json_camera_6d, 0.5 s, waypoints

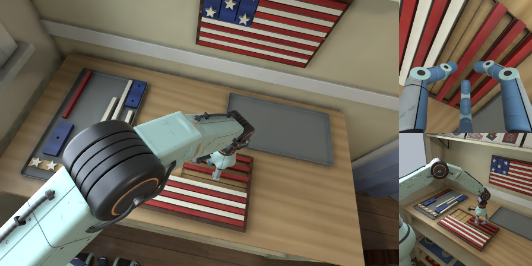R 57 118 797, -14 51 85, 16 -83 53, 32, tips 0 -24 146, 21 12 146, -20 12 146. Base. Camera 1647, 10 -46 -88
{"arm": {"position": [0.057, 0.118, 0.797], "rotation": [-0.978, -0.207, -0.033, 0.159, -0.835, 0.527], "gripper": 0.032, "thumb": [0.000, -0.024, 0.146], "index": [0.021, 0.012, 0.146], "middle": [-0.020, 0.012, 0.146]}, "base": [0.000, 0.000, 0.000]}

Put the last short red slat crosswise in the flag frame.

{"arm": {"position": [-0.115, 0.018, 0.817], "rotation": [-0.939, 0.227, -0.258, -0.324, -0.837, 0.441], "gripper": 0.032, "thumb": [0.000, -0.024, 0.146], "index": [0.020, 0.012, 0.147], "middle": [-0.021, 0.012, 0.146]}, "base": [0.000, 0.000, 0.000]}
